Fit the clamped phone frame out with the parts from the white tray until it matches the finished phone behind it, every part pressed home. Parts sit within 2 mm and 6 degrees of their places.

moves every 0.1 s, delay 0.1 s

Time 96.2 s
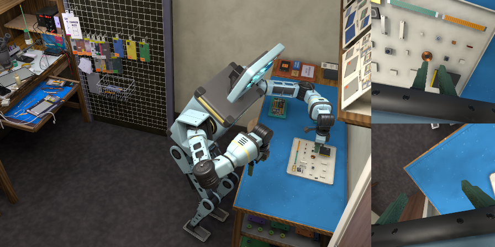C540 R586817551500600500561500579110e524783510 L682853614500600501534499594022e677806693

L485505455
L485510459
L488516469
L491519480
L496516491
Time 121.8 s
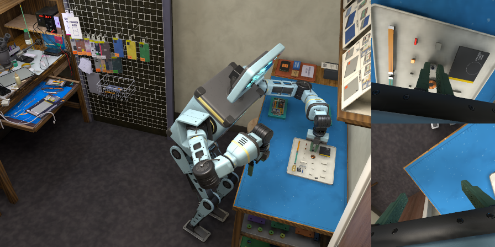C540 R586817551500600500561500579110e524783510 L683862625500600500594500465014e676810702

hold
L500500500500500500497
hold
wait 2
L500496500
L500490500
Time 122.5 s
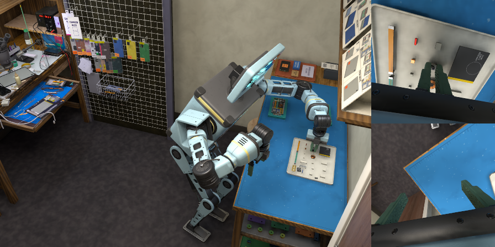C540 R586817551500600500561500579110e524783510 L683862625500600500594500465010e676810702

L501481503
L503476508
L511480521500499500500
L519489535500498500500
L525496544500497500500e492492538
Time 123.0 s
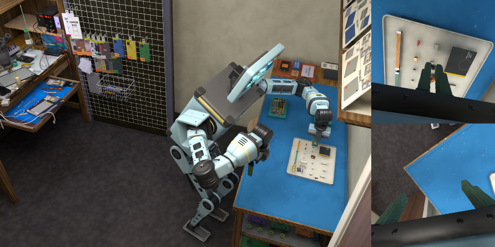C540 R586817550500600500561500579110e524783510 L685853629500600500594500466010e675807705

L527500546500497500500
L526502544500497500500
L524502543
L525500543500498500500
L526501544501497500500
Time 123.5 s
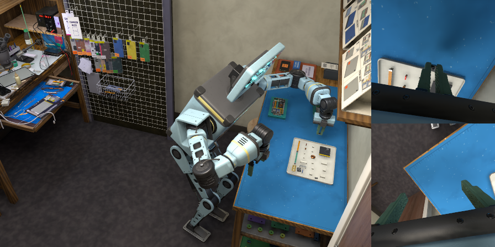C540 R586817551500600500561500579110e524783510 L699852653500600499596500470010e670804724

L526501544501497500500
L526500543500497500500
L525500543
L524499543500498499500
L525499544500498499500
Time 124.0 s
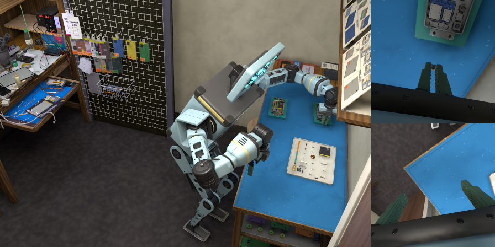C540 R586817551500600500561500579110e524783510 L712852676499600500597501475010e664802736

L525501542501498500500
L519507533501499500500
L512513522
L506513511
L502509503
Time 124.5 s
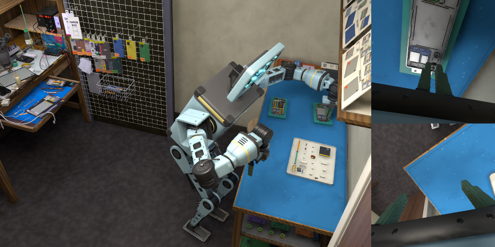C540 R586817551500600500561500579110e524783510 L723855696500600500597500477010e661802741

L500505499
L500503499
L501502499
hold
hold
